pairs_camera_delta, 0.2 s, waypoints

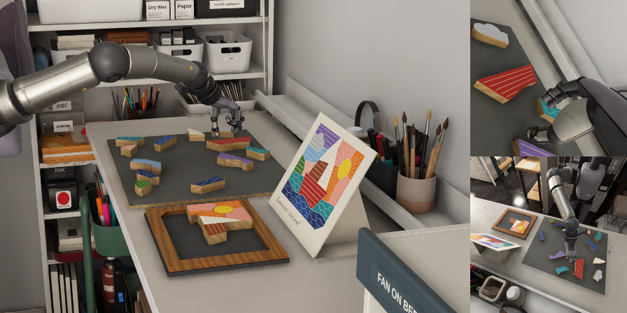R -24 -68 2052, 3 93 37, 83 -23 51, 41, tips 13 13 105, 20 66 105, 5 66 105, -9 33 56. Base. Camera 675, 0 -95 -32

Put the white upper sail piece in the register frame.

position x=-40 y=-26 z=+76 rotation rx=-1.4 ry=+3.3 rz=+2.0 grip=-1 thumb thumb_x=+0 thumb_y=+0 thumb_z=+0 index index_x=+0 index_y=-1 index_z=+0 middle middle_x=+0 middle_y=+1 middle_z=+0 ring ring_x=+0 ring_y=+0 ring_z=+0 | base forward=+0 left=+0 turn_left=+0.0
